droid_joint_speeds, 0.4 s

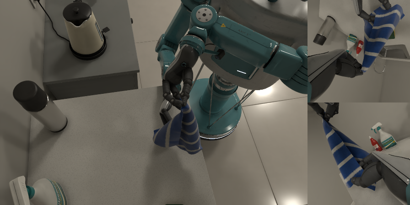R joints 28 14 -26 119 21 -36 85, 553 -12 1041, 32 94 -8, 94 -30 14, 22, tips 15 28 124, 21 65 125, 4 65 125. L joints 125 -8 -90 79 39 -98 -34, 587 -32 1255, 75 64 15, -59 55 59, 0, tips 13 -47 124, 22 -51 126, 3 -51 125. Torso joints 255. Camera 829 36 1749, -37 -23 -90, -58 82 3

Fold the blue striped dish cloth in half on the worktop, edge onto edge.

[0.00, 0.00, 0.00, 0.00, 0.00, 0.00, 0.00, 0.77, 0.000, 0.000, 0.000, 0.000, 0.000, 0.000, 0.000, 0.000, 0.000, 0.00, 0.00, 0.00, 0.00, 0.00, 0.00, 0.00, 1.00, 0.000, 0.000, 0.000, 0.000, 0.000, 0.000, 0.000, 0.000, 0.000, 0.000]
